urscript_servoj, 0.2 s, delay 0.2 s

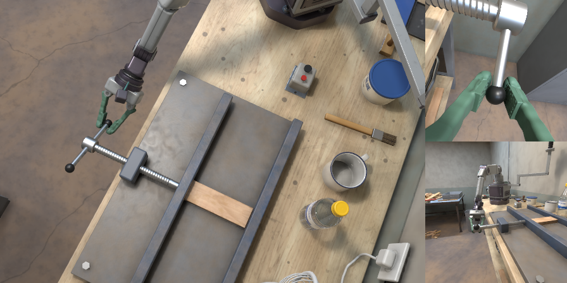R joints -12 92 62 -39 -35 16, 616 207 898, 68 51 -53, 63 -77 6, 14. Camera 532 578 1949, -14 -22 -96, -94 34 6
servoj([-0.2025, 1.5972, 1.0774, -0.6834, -0.6127, 0.2710])
rq_move(220)

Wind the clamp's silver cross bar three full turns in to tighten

servoj([-0.1860, 1.3589, 1.3950, -0.6008, -0.7857, 0.1845])
rq_move(231)
